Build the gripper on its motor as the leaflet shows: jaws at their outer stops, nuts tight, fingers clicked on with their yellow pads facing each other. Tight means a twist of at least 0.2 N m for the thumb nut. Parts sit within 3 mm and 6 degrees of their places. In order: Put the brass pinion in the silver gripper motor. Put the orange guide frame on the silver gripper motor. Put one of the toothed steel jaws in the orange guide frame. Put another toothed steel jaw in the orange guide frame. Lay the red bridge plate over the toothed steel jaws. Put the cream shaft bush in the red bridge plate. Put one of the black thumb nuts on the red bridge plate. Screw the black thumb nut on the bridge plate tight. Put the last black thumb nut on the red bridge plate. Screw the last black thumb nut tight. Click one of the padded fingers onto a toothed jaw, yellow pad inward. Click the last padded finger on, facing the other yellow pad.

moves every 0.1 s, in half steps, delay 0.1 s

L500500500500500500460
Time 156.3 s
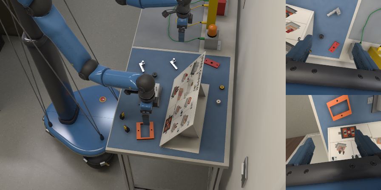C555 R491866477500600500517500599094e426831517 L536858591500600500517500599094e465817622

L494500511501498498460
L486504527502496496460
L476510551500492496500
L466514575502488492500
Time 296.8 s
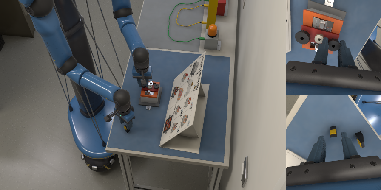C555 R462906488499600500429500571039e398842534 L484899542500600500402500520026e461843618

L497500501500618500500
L497500501500620500500
L496500500500620500500
L496500500500618500500
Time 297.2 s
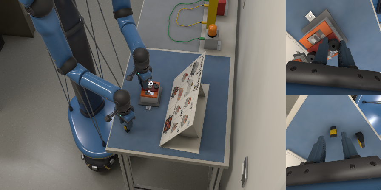C555 R462906488499600500429499571039e397842534 L485899542500600500454500589026e461843618

L496500500500618500500
L495500502500620500500
L496500503500620500500
L496500503502618501500
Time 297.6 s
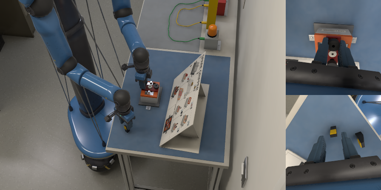C555 R462906488499600500429499571039e397842534 L485899542500600500540500592026e461843618

L496500503503618499500
L496500503503620499500
L496500503502620501500
L496500503500618500500
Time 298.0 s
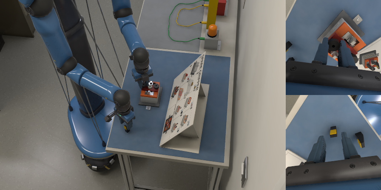C555 R462906488499600500429499571039e397842534 L484899542500600500596500526026e461843618

L498500504501618498500
L498500504501620498500
L498500504501618498500
L498500504501618498500
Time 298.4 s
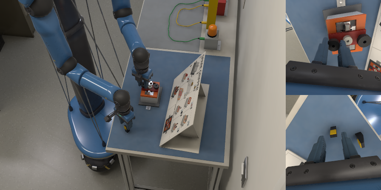C555 R462906488499600500429499571039e397842534 L484899542500600499581500441026e461843619

L499500502501618498500
L499500502500620500500
L499500502500618500500
L499500502500616500500
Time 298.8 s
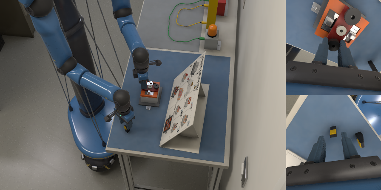C555 R462906488499600500429500571039e397842534 L484899542500600499505499400026e461843619

L499500502500618500500
L499500502501616498500
L500500500501608498510
L500500500500568500500
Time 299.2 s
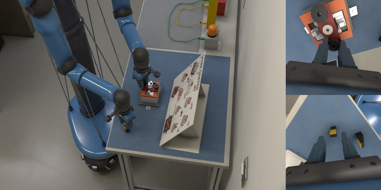C555 R462906488499600500429500571039e397842534 L484899542500600500426500433026e461843619

L498500499500524500500
hold
hold
hold
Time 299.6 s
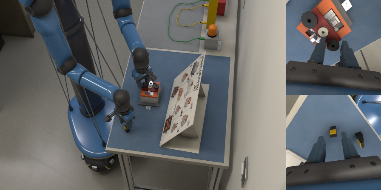C555 R462906488499600500429500571039e397842534 L484899542500600500414500449036e461843618

L500500500500492500500
L502500501500450500500
L502498501500406500500
L500498500500388500500
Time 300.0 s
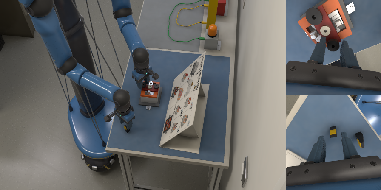C555 R462906488499600500429500571039e397842534 L484899542500600500430500428036e461843618

L499500502500384500500
L500500500500384500500
L500500500500382500500
L500500500500382500500
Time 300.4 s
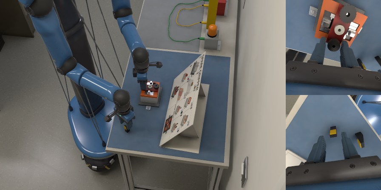C555 R462906488499600500429500571039e397842534 L484899542500600500511500401036e461843619

L500500500500382500500
L500498500500384500500
L500498500500384500500
L500500500500384500500
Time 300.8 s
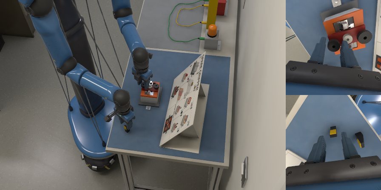C555 R462906488499600500429500571039e397842534 L484899542500600500584500446036e461843619

L500500500500384500500
L500500500500382500500
L499500502500382500500
L499500502500384500500
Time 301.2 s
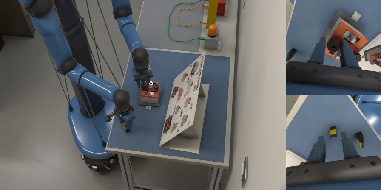C555 R462906488499600500429500571039e397842534 L484899542500600500595499532036e461843618

L500500500498384499500
L500498500498384499500
L500498500499382502500
L500500500499382502500
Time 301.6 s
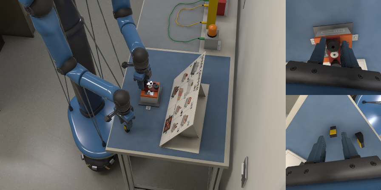C555 R462906488499600500429500571039e397842534 L484899542501600500535500594036e461843618

L500500500500384500500
L498500499500384500500
L498500499500384500500
L500500500500384500500
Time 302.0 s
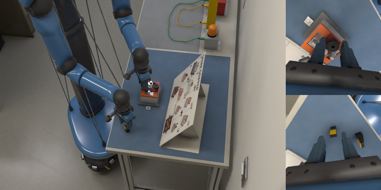C555 R462906488499600500429500571039e397842534 L484899542500600500449500586036e461843618

L500500500500384500500
L499498502500382500500
L499498502500390500464
L500500500498434499500
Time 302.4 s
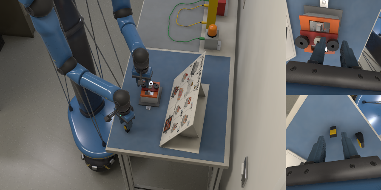C555 R462906488499600500429500571039e397842534 L484899542500600501401499515036e461843618

L500500500498478499500
hold
hold
hold
